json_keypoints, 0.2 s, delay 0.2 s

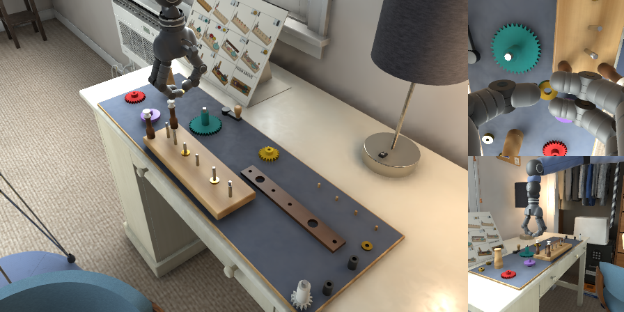R 676 -86 140, 1 1 -100, -98 -17 -1, 8, tips 0 -17 159, 15 13 160, -15 14 161. Base. Camera 402 -949 701, 33 67 -66, 89 -45 -1
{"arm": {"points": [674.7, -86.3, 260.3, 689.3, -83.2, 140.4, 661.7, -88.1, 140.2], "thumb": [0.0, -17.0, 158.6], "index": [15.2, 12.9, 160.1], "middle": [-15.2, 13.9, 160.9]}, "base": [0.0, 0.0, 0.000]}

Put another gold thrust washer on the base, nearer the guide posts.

{"arm": {"points": [632.1, -153.3, 244.7, 641.5, -151.4, 124.7, 621.8, -154.9, 124.8], "thumb": [0.0, -10.0, 154.5], "index": [15.2, 8.0, 157.3], "middle": [-15.2, 7.1, 157.5]}}
